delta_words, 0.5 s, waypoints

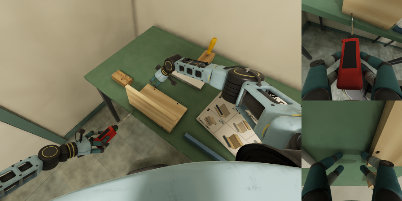R 35 642 528, -33 91 27, -62 0 -78, 40, tips 19 -28 131, 19 28 131, -19 28 131, -19 -28 131. L -226 657 175, 65 60 47, 74 -34 -59, 34, tips 19 23 129, 19 -28 131, -19 -24 130, -19 23 130. Base. Head -12 59. Camera 668, 0 86 51, 100 0 0

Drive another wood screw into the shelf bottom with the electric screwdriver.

R right 1 away 1i500500500m500500500r500500499 L right 1 away 1 tipaway 0 close 15t499466482i501553462m501549466r501452465 B500500500
